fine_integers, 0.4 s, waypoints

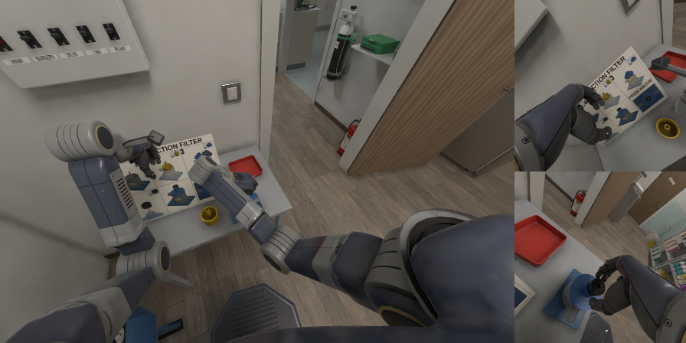R 492 -60 148, 0 0 -100, 19 -98 0, 41, tips 15 19 125, 24 74 125, 6 75 125, -10 40 66, -21 39 59. L 523 199 335, 0 0 -100, -100 0 0, 44, tips 15 -17 124, 24 -76 125, 7 -76 125, -10 -40 66, -21 -39 60. Base. Camera 108 -18 750, 61 -16 -78, -25 -97 0
49230,-6023,14803,-31265,-3022,12,4084,1497,1875,12459,2396,7450,12519,648,7468,12495,-996,4043,6613,-2149,3878,5945,52268,19897,33480,22205,-22204,-20,4422,1494,-1716,12431,2373,-7639,12536,675,-7637,12517,-996,-4000,6617,-2144,-3899,5967,0,0,0

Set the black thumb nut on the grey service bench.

49374,-6172,14740,-31263,-3074,45,3021,1497,2475,12459,2396,6955,12519,647,6976,12495,-998,4050,6629,-2125,3873,5940,52295,19916,33467,22205,-22203,-28,4441,1509,-1702,12431,2370,-7654,12536,679,-7644,12513,-1000,-4009,6661,-2111,-3924,6010,11,-6,-1
